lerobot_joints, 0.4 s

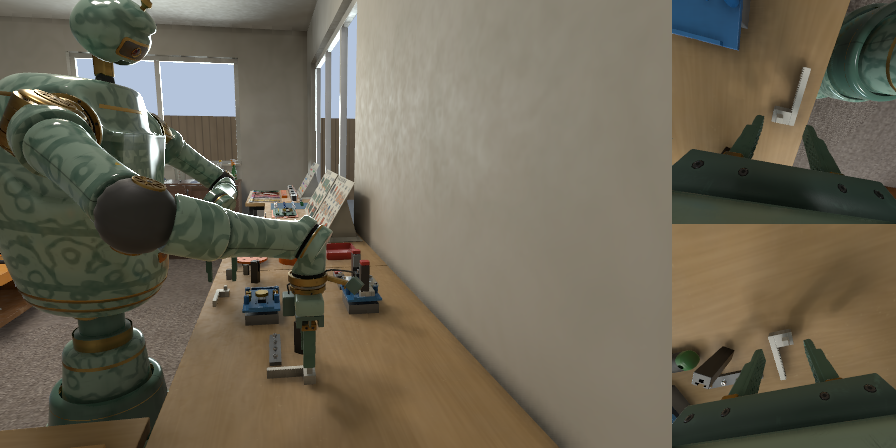R joints 69 47 -85 91 98 -90 -109, 479 -269 839, 0 0 -100, 3 -100 0, 54. L joints 50 50 -88 136 80 -107 33, 253 177 837, 0 0 -100, -100 -5 0, 55. Torso joints 354. Base. Camera 455 -958 1216, 11 97 -20, 99 -11 1
{"right_j1.pos": 68.5, "right_j2.pos": 46.9, "right_j3.pos": -84.5, "right_j4.pos": 91.4, "right_j5.pos": 97.6, "right_j6.pos": -90.4, "right_j7.pos": -109.3, "right_grip.pos": 49, "left_j1.pos": 50.4, "left_j2.pos": 50.4, "left_j3.pos": -88.2, "left_j4.pos": 136.4, "left_j5.pos": 79.7, "left_j6.pos": -106.5, "left_j7.pos": 33.1, "left_grip.pos": 50, "t1.pos": 353.8, "forward.pos": 0.0, "left.pos": 0.0, "turn_left.pos": 0.0}

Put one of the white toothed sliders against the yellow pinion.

{"right_j1.pos": 68.3, "right_j2.pos": 46.7, "right_j3.pos": -84.6, "right_j4.pos": 91.4, "right_j5.pos": 96.9, "right_j6.pos": -90.0, "right_j7.pos": -109.1, "right_grip.pos": 49, "left_j1.pos": 50.5, "left_j2.pos": 50.4, "left_j3.pos": -88.2, "left_j4.pos": 136.4, "left_j5.pos": 79.7, "left_j6.pos": -106.5, "left_j7.pos": 33.1, "left_grip.pos": 50, "t1.pos": 353.9, "forward.pos": 0.1, "left.pos": 0.0, "turn_left.pos": 0.0}
